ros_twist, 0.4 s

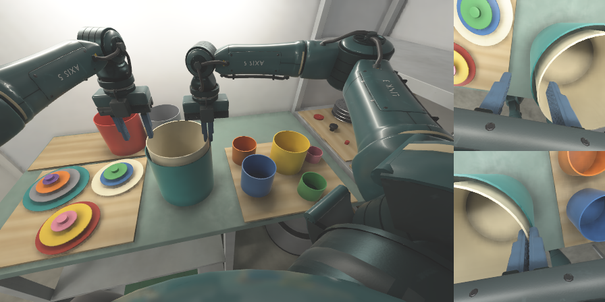R 476 -247 203, 1 1 -100, -44 -90 -1, 3. L 556 -80 234, -1 0 -100, -44 -90 0, 50. Base. Head -35 42. Camera 98 -49 528, 61 -42 -67, -57 -82 0

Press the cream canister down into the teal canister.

right_twist: {linear: {x: 0.000, y: 0.000, z: 0.000}, angular: {x: 0.00, y: 0.00, z: 0.00}}
right_gripper: {position: 0.000}
left_twist: {linear: {x: 0.001, y: 0.005, z: -0.076}, angular: {x: 0.00, y: 0.00, z: -0.01}}
left_gripper: {position: 0.050}
cmd_vel: {linear: {x: 0.000, y: 0.000}, angular: {z: 0.000}}
head: {pan: 0.00, tilt: 0.00}
